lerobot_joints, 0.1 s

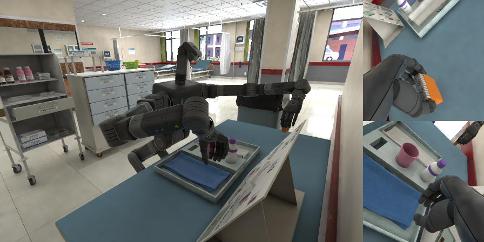R joints 96 68 -69 88 122 -93 -65, 464 -340 122, 0 0 -100, 0 100 0, 21, tips 15 28 125, 21 65 125, 4 65 125, -13 65 122, -27 67 109. L joints 99 41 -76 52 119 -97 -83, 586 290 86, 0 -1 -100, 15 99 -1, 55, tips 15 -13 124, 21 -82 125, 4 -83 125, -12 -76 122, -28 -78 109. Torso joints 180. Base. Camera 750 -826 465, -61 72 -34, 77 64 -3
{"right_j1.pos": 95.8, "right_j2.pos": 68.0, "right_j3.pos": -68.9, "right_j4.pos": 87.7, "right_j5.pos": 122.4, "right_j6.pos": -93.1, "right_j7.pos": -64.5, "right_grip.pos": 22, "right_thumb_x.pos": 14.9, "right_thumb_y.pos": 28.5, "right_thumb_z.pos": 124.5, "right_index_x.pos": 20.8, "right_index_y.pos": 64.8, "right_index_z.pos": 125.1, "right_middle_x.pos": 4.0, "right_middle_y.pos": 64.9, "right_middle_z.pos": 125.3, "right_ring_x.pos": -12.7, "right_ring_y.pos": 65.3, "right_ring_z.pos": 121.8, "right_little_x.pos": -27.1, "right_little_y.pos": 67.4, "right_little_z.pos": 109.3, "left_j1.pos": 98.7, "left_j2.pos": 41.2, "left_j3.pos": -76.0, "left_j4.pos": 51.8, "left_j5.pos": 118.8, "left_j6.pos": -97.4, "left_j7.pos": -83.1, "left_grip.pos": 57, "left_thumb_x.pos": 14.9, "left_thumb_y.pos": -12.7, "left_thumb_z.pos": 124.3, "left_index_x.pos": 20.9, "left_index_y.pos": -82.2, "left_index_z.pos": 125.1, "left_middle_x.pos": 3.9, "left_middle_y.pos": -82.6, "left_middle_z.pos": 125.4, "left_ring_x.pos": -12.4, "left_ring_y.pos": -75.9, "left_ring_z.pos": 122.1, "left_little_x.pos": -27.7, "left_little_y.pos": -78.3, "left_little_z.pos": 109.3, "t1.pos": 179.8, "forward.pos": 0.0, "left.pos": 0.0, "turn_left.pos": 0.0}

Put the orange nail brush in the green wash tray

{"right_j1.pos": 95.8, "right_j2.pos": 68.0, "right_j3.pos": -68.9, "right_j4.pos": 87.8, "right_j5.pos": 122.4, "right_j6.pos": -93.1, "right_j7.pos": -64.5, "right_grip.pos": 22, "right_thumb_x.pos": 14.8, "right_thumb_y.pos": 28.5, "right_thumb_z.pos": 124.5, "right_index_x.pos": 20.7, "right_index_y.pos": 64.8, "right_index_z.pos": 125.1, "right_middle_x.pos": 4.1, "right_middle_y.pos": 64.9, "right_middle_z.pos": 125.2, "right_ring_x.pos": -12.6, "right_ring_y.pos": 65.3, "right_ring_z.pos": 121.8, "right_little_x.pos": -27.0, "right_little_y.pos": 67.6, "right_little_z.pos": 109.3, "left_j1.pos": 98.7, "left_j2.pos": 42.7, "left_j3.pos": -75.5, "left_j4.pos": 57.0, "left_j5.pos": 118.9, "left_j6.pos": -95.9, "left_j7.pos": -79.8, "left_grip.pos": 41, "left_thumb_x.pos": 15.9, "left_thumb_y.pos": -36.7, "left_thumb_z.pos": 120.3, "left_index_x.pos": 20.3, "left_index_y.pos": -68.9, "left_index_z.pos": 123.4, "left_middle_x.pos": 4.2, "left_middle_y.pos": -74.2, "left_middle_z.pos": 124.3, "left_ring_x.pos": -12.4, "left_ring_y.pos": -75.7, "left_ring_z.pos": 122.1, "left_little_x.pos": -27.6, "left_little_y.pos": -78.1, "left_little_z.pos": 109.3, "t1.pos": 179.8, "forward.pos": -0.1, "left.pos": 0.0, "turn_left.pos": 0.0}
